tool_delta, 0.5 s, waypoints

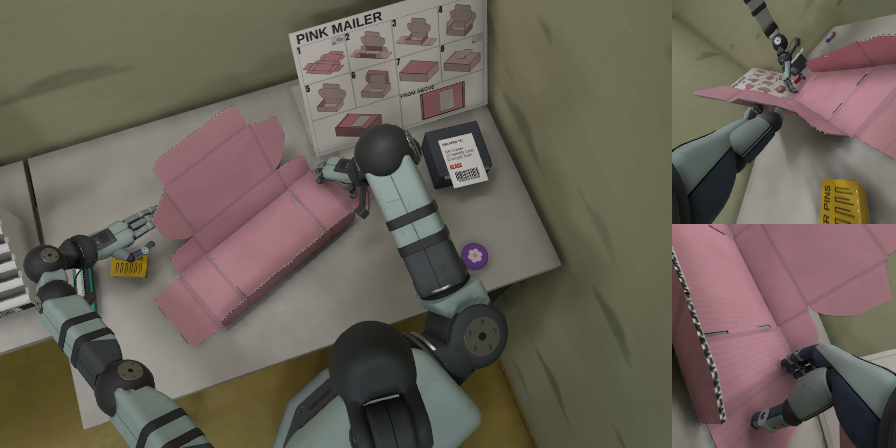R 5 1327 545, 1 100 -1, -88 1 47, 68, tips 12 -1 105, 17 80 106, 3 80 105, -11 80 102. L -396 1258 387, 22 96 17, -74 27 -61, 40, tips 46 -74 62, 24 -128 67, 4 -126 89, -15 -119 85. Base. Camera 2143, 0 95 33, 100 0 0

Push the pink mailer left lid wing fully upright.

R492491497506500501496t500500500i500500500m496495503r500500500 L497498502500500500499t499500500i501499497m500500500r500500500 B500500500
